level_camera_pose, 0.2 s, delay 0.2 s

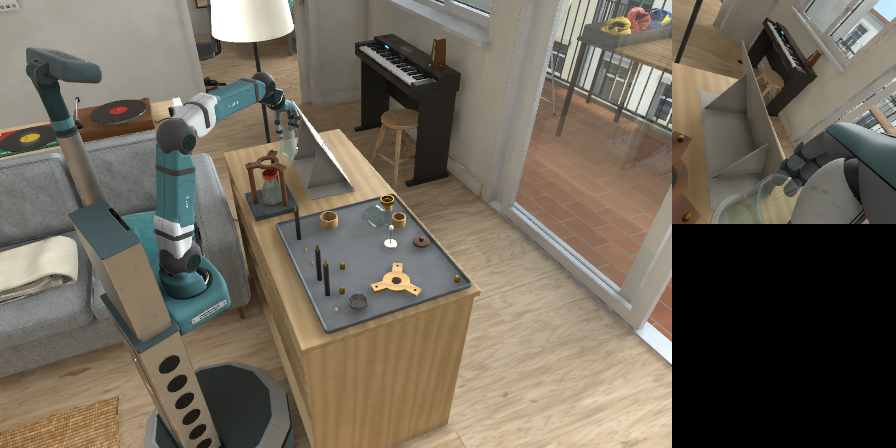R -196 739 1484, 0 100 0, 51 0 86, 46, tips 15 10 124, 21 71 125, 3 71 126. Base. Camera 1094, -2 62 79, 100 4 0
R451685621500600500551500586046t500500500i500500500m500500500 B500500500

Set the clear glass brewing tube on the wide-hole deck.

R435685632500600500539500592031t500521497i500488497m500492498
